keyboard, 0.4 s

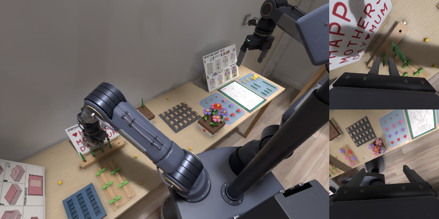R 418 402 710, 0 100 0, 95 0 30, 110. L -316 806 491, 0 100 0, 93 0 -37, 24. Base. Camera 924, 3 73 69, 100 -4 0

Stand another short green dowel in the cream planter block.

L> x24
